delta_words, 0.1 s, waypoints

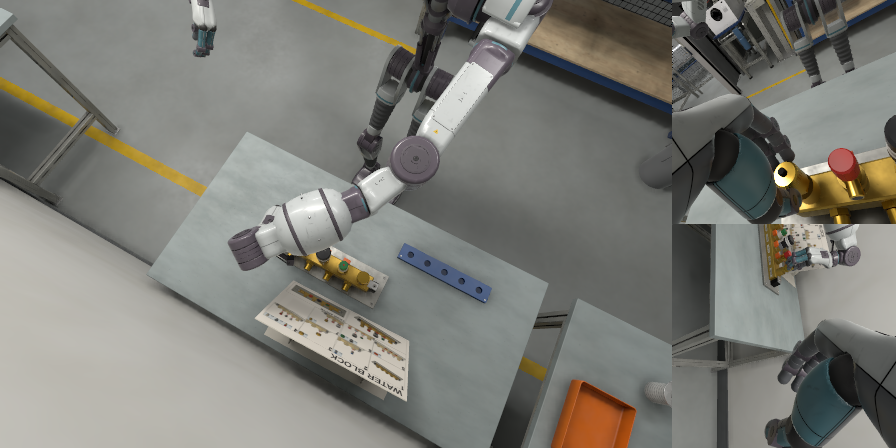R -423 953 902, -47 87 -17, 35 1 -94, 48, tips 22 24 153, 30 92 155, 6 92 154. L -145 1086 311, 1 100 -1, -22 -1 -98, 33, tips 23 -31 153, 35 -85 154, 9 -84 154. Camera 1219, 2 95 30, 100 -2 0

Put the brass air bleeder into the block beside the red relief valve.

R right 2 up 1 near 1 tipaway 0t500500500i500500500 L right 3 up 2 near 1 ccw 27 tipleft 1 open 9t499504500i499496500m500496500
